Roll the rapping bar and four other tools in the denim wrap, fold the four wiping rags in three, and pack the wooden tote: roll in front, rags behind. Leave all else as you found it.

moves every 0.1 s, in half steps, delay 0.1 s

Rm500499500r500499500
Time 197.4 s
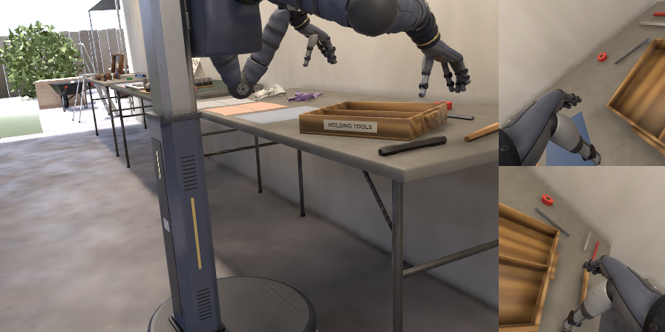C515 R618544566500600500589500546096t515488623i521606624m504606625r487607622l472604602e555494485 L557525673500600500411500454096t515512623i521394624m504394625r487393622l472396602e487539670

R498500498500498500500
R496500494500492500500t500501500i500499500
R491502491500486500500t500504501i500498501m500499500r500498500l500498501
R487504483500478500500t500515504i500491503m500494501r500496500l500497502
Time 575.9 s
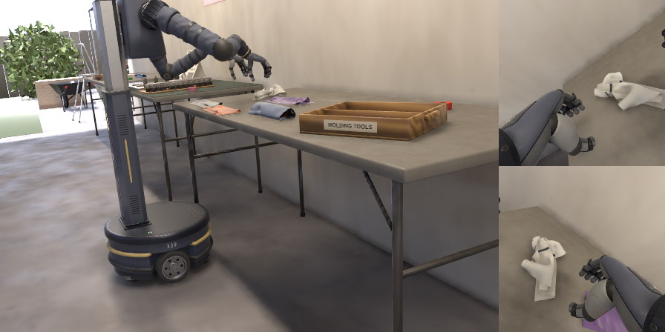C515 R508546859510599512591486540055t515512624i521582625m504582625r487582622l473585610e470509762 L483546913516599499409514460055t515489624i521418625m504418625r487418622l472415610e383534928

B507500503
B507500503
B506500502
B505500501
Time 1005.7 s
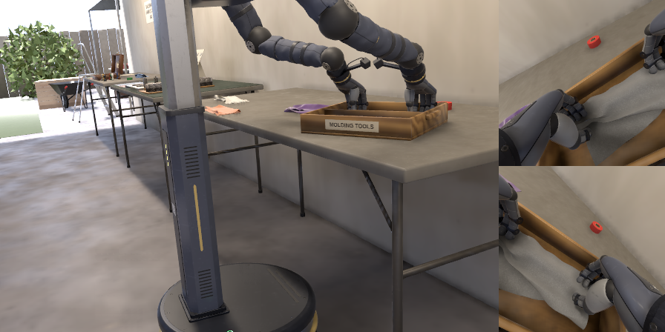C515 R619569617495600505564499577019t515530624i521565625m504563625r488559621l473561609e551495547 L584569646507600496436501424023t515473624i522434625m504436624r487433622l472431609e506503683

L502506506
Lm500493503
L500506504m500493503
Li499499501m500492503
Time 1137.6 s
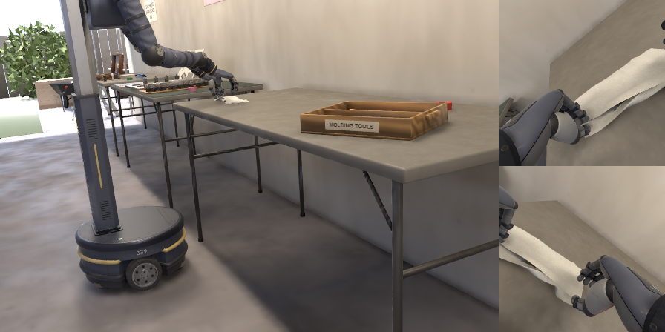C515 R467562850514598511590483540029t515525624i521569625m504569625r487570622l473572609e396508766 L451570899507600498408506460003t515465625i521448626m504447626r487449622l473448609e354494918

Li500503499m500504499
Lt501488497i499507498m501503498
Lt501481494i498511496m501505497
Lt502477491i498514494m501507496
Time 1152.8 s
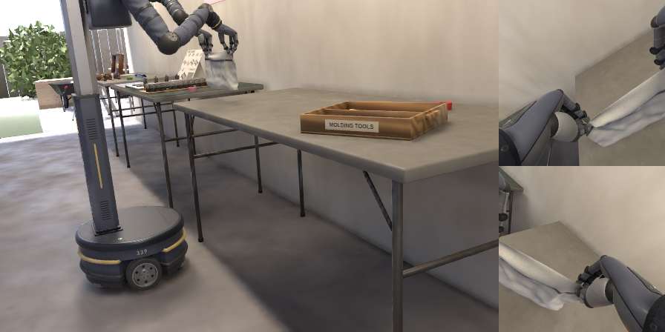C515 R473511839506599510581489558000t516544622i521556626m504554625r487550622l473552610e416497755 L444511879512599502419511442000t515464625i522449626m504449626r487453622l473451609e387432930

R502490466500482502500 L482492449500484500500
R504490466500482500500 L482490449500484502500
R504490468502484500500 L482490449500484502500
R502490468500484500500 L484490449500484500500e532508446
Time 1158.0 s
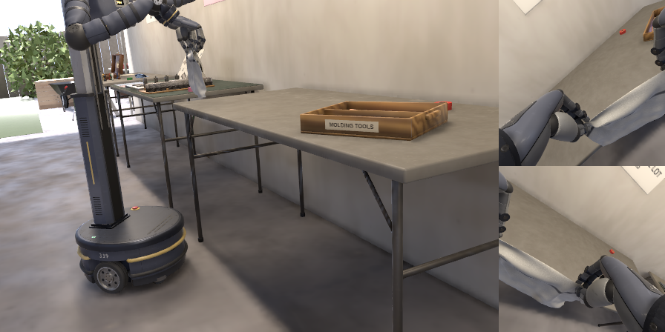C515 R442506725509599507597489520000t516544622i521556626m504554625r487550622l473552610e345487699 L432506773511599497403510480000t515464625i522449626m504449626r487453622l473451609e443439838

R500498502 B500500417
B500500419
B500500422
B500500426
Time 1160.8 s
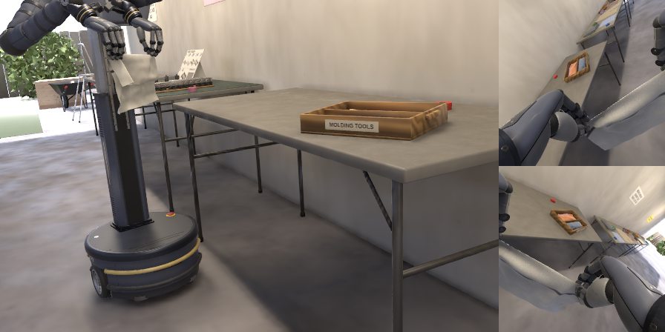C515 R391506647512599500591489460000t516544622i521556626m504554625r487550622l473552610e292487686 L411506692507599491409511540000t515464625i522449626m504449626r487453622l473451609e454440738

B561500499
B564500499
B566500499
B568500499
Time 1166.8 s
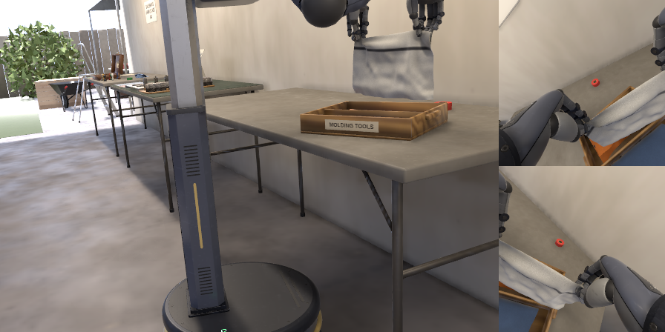C515 R614506593504599511575489566000t515544622i521556626m504554625r487550622l473552610e538487519 L582506630511599503425510434000t515464625i522449626m504449626r487453622l473451609e563439687

R500498496 B500500545
B500500537
B500500529
B500500521
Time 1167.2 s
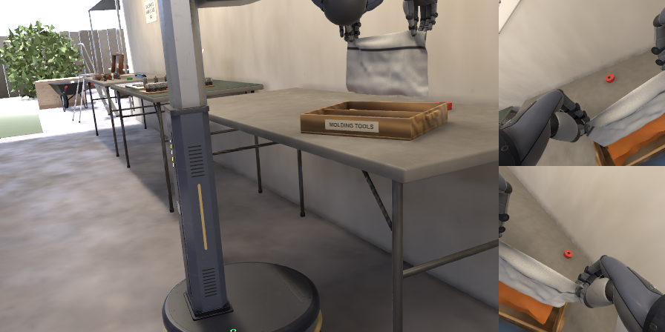C515 R616506610503599511566489574000t515544622i521556626m504554625r487550622l473552610e551487528 L580506643511599504434510426000t515464625i522449626m504449626r487453622l473451609e553440698

L500500498 B500500513
R500500496 L500500496 B500500506
hold
hold
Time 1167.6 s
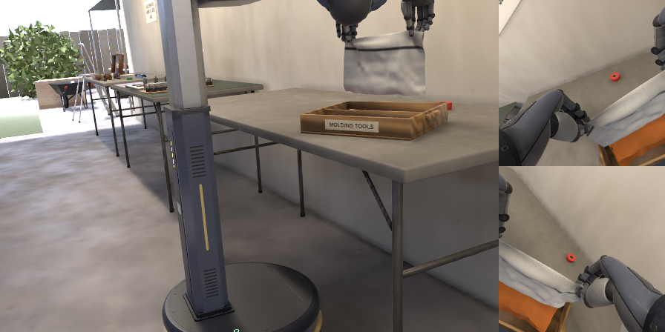C515 R617506615503599511563489577000t515544622i521556626m504554625r487550622l473552610e555487531 L579506647511599504437510423000t515464625i522449626m504449626r487453622l473451609e549440702

hold
hold
hold
hold
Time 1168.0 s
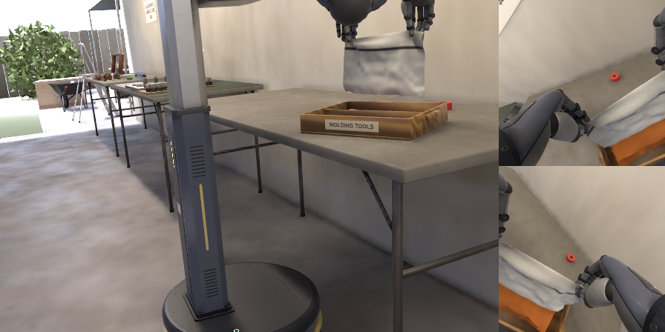C515 R617506615503599512563489577000t515544622i521556626m504554625r487550622l473552610e555487531 L579506647511599505437510423000t515464625i522449626m504449626r487453622l473451609e549440701

hold
hold
hold
hold
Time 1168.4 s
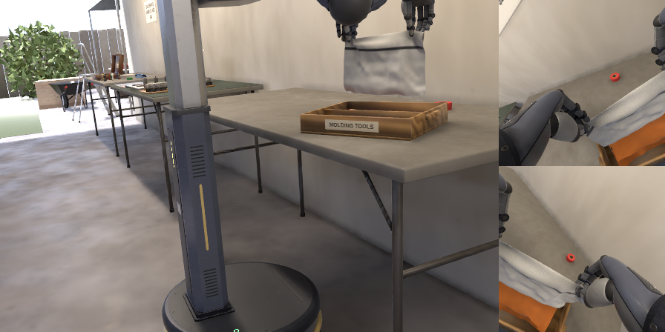C515 R617506615503599512563489577000t515544622i521556626m504554625r487550622l473552610e555487531 L579506646511599505437510423000t515464625i522449626m504449626r487453622l473451609e549440701

hold
hold
hold
hold
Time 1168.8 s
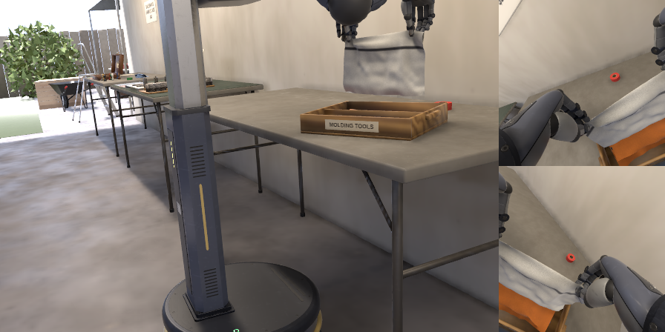C515 R617506615503599512563489577000t515544622i521556626m504554625r487550622l473552610e555487531 L579506646511599505437510423000t515464625i522449626m504449626r487453622l473451609e549440701

hold
hold
hold
hold
hold
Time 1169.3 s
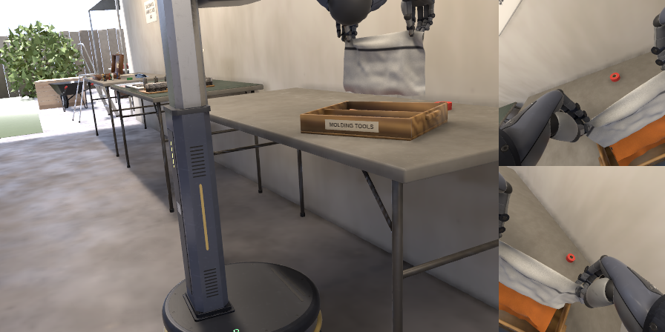C515 R617506615503599512563489577000t515544622i521556626m504554625r487550622l473552610e555487531 L579506646511599505437510423000t515464625i522449626m504449626r487453622l473451609e549440701

hold
hold
hold
R498504498 L498504498
R494508494 L496510496
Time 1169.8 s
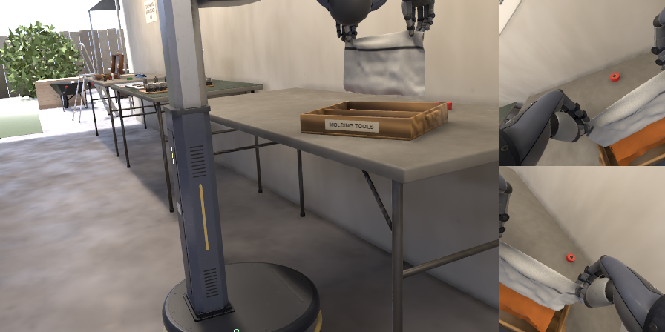C515 R617506615503599512563489577000t515544622i521556626m504554625r487550622l473552610e555487531 L579506646511599505437510423000t515464625i522449626m504449626r487453622l473451609e549440701

R489516491 L491518493
R485522487 L487524491
R481526485500502500500 L485528489500502500500
R481528483 L483530487
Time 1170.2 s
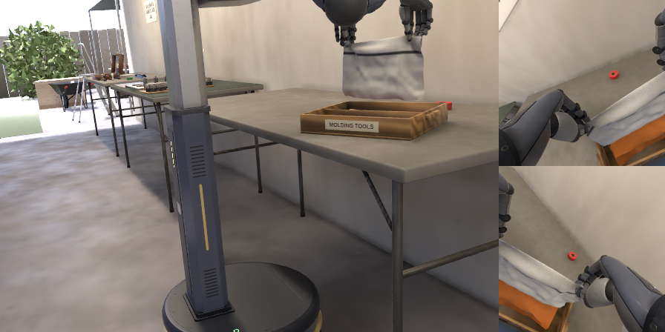C515 R614510612503599512563489577000t515544622i521556626m504554625r487550622l473552610e552488529 L577510645511599505437510423000t515464625i522449626m504449626r487453622l473451609e549442700

R483528485 L485530489
R485526487 L487530491e495532492
R489524491 L494528494e494534496
R496524494 L496526496e492534499
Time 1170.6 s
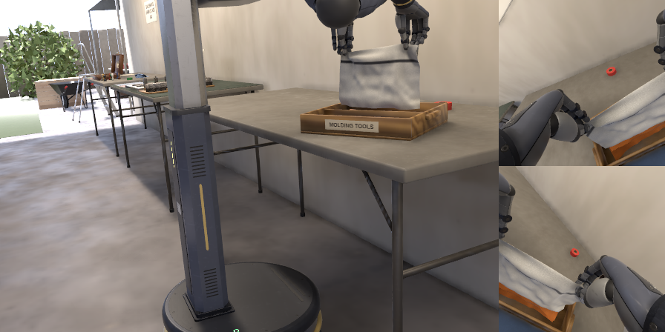C515 R611516609503599512564489576000t515544622i521556626m504554625r487550622l473552610e546488525 L574517643511599505436510424000t515464625i522449626m504449626r487453622l473451609e549448698

R500522498 L498524498e494524496
R502522502 L498522498
R504522506 L500522502
R507522510 L504522506
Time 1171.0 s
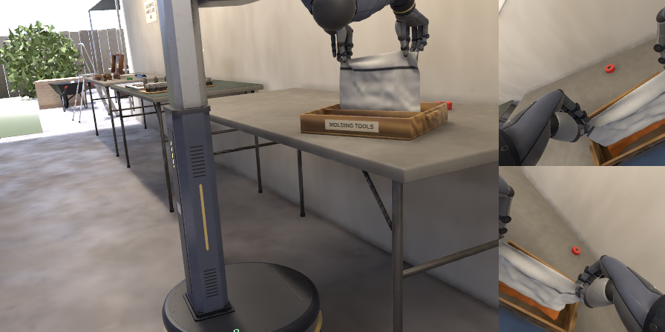C515 R611520609503599512564489576000t515544622i521556626m504554625r487550622l473552610e544489525 L574522642511599504436510424000t515464625i522449626m504449626r487453622l473451609e548453697

R511520513 L509524509
R515524517 L509524511
R515526519 L511526517
R517528519502500498500 L515528519502500498500
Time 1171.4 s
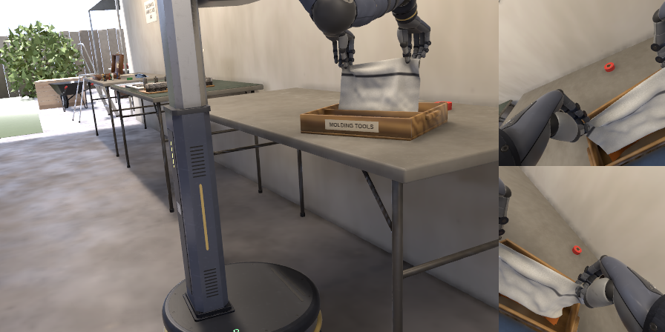C515 R613525612503599512564489576000t515544622i521556626m504554625r487550622l473552610e545491528 L575527644511599504436510424000t515464625i522449626m504449626r487453622l473451609e547455697

R520526521 L518528521
R518528523502502498500 L516528523502500498500
R518528525502502498500 L518528523504500498500e498502504
R520528525504500496500 L518528523e500502500
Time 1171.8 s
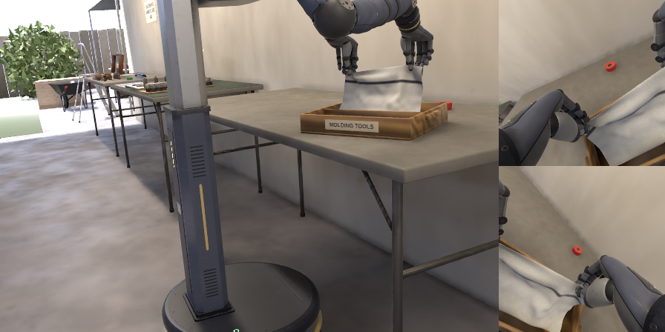C515 R617532617504599513564488576000t515544622i521556626m504554625r487550622l473552610e546494534 L579533649512599506436512424000t515464625i522449626m504449626r487453622l473451609e546458699

R520528523 L520528523502500498500
R518530523502500498500 L520528523502500498500
R518528523504500498500 L520528523504500496500e488522507
R518528523 L518528523e485530509
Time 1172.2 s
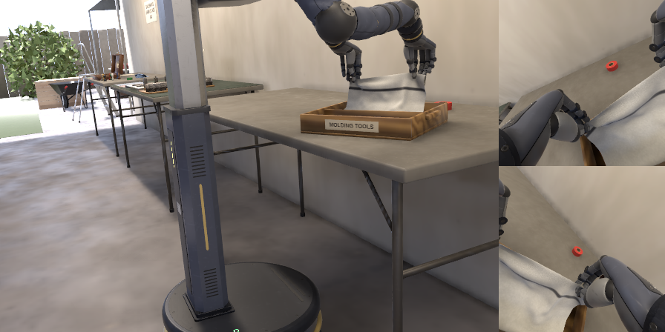C515 R621538622506599515564485576000t515544622i521556626m504554625r487550622l473552610e548497539 L584539654514599508436515424000t515464625i522449626m504449626r487453622l473451609e545459700

R513526517502500498500 L513528519502500498500e486526507
R509522513 L511522513
R506516506 L507516508
R502510502 L502510502
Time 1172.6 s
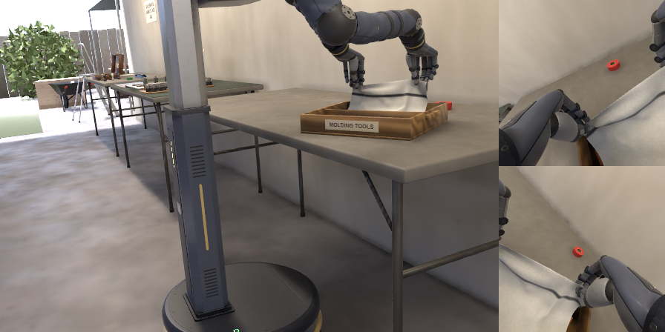C515 R624543626507598516564483575000t515544622i521556626m504554625r487550622l473552610e549498544 L587545657515598509436517425000t515464625i522449626m504449626r487453622l473451609e543464701

R500504500 L500506500
hold
hold
hold
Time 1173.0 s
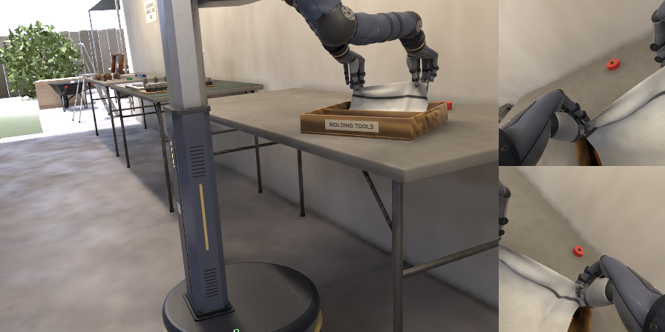C515 R624544626507598516564483575000t515544622i521556626m504554625r487550622l473552610e549498545 L587546657515598509437517425000t515464625i522449626m504449626r487453622l473451609e542464701

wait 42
R500498500 L500498502
R502494502 L502496502
R504490506 L504492506
R507490508 L505490508
R507490508500500498500 L507488510
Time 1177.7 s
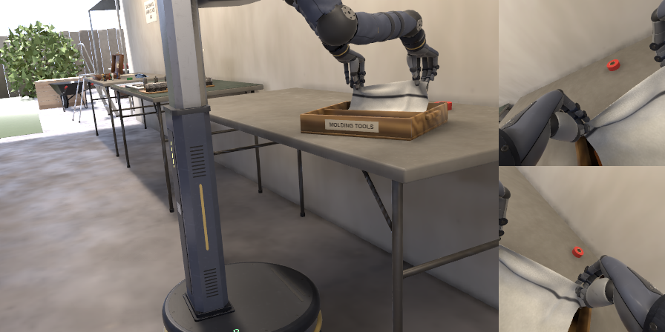C515 R625543626507598516564483575000t515544622i521556626m504554625r487550622l473552610e549498545 L587545658515598509436517425000t515464625i522449626m504449626r487453622l473451609e542464702

R507488510 L509486509502500500500
R507488510 L507488510
R507488508 L505490508
R504492506 L504492506
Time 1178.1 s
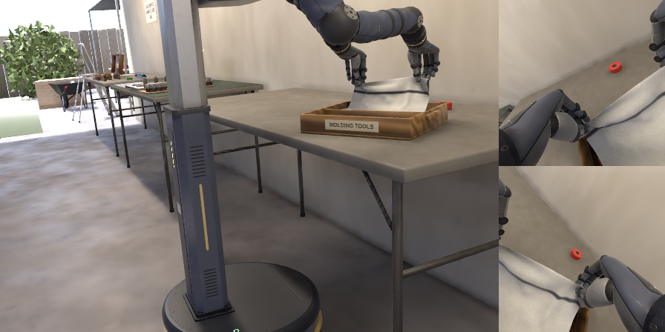C515 R627541628508598516564483575000t515544622i521556626m504554625r487550622l473552610e551498547 L589542660515598510436518425000t515464625i522449626m504449626r487453622l473451609e543462703

R504494504
L500498502
hold
hold
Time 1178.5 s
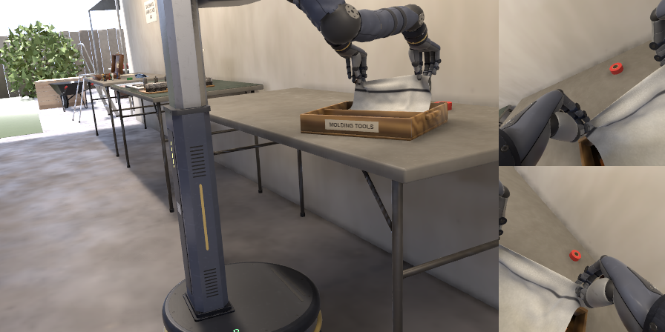C515 R627539629508598516564483575000t515544622i521556626m504554625r487550622l473552610e552497548 L589541661515598510436517425000t515464625i522449626m504449626r487453622l473451609e543461704

hold
hold
hold
hold
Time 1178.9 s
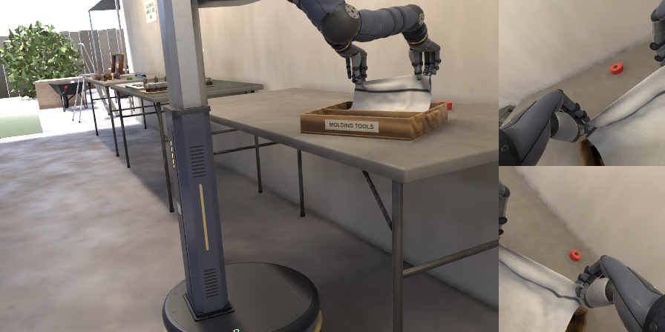C515 R627539629508598516564483575000t515544622i521556626m504554625r487550622l473552610e552497548 L589541661515598510436518425000t515464625i522449626m504449626r487453622l473451609e543461704

hold
R498500498 L498500498
R494500494 L496500494
R491502491 L493500490
R489502487502500500500 L491502487
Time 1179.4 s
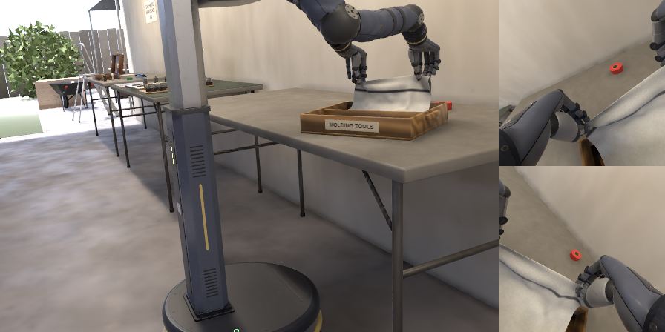C515 R627539628508598516564483575000t515544622i521556626m504554625r487550622l473552610e551497547 L589541660515598510436518425000t515464625i522449626m504449626r487453622l473451609e543462704

R489506487 L491504489
R491510491 L491508491
R496516496 L496514496
R498520498 L498518498
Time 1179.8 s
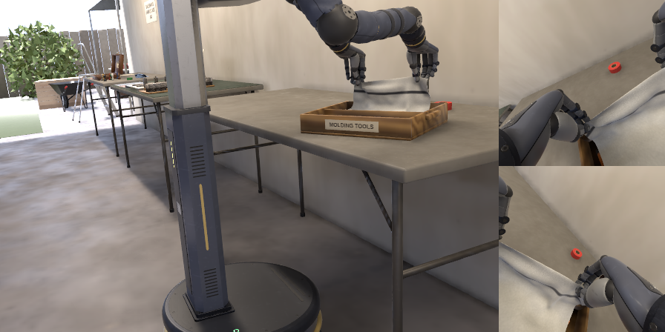C515 R625541626508598517563482575000t515544622i521556626m504554625r487550622l473552610e549498544 L587542658515598510436518425000t515464625i522449626m504449626r487453622l473451609e543463702

R494522496 L498520498
R491522491498500502500 L493520492498502500500
R487522485 L489520489e490524497
R485522483498500502500 L485520485498500500500e486530495
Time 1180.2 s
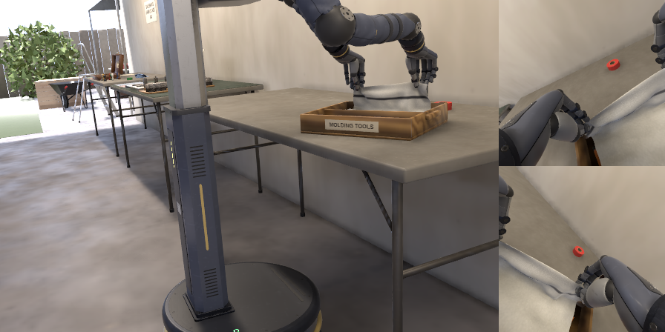C515 R624545625507598517564483575000t515544622i521556626m504554625r487550622l473552610e548498544 L586547657515598510436517425000t515464625i522449626m504449626r487453622l473451609e542466701

R485522481498500502500 L485522483498498502500
R485522481496500502500 L485522481496500502500
R482524479494500504500 L483522481496500502500
R480522477 L482522479496500502500
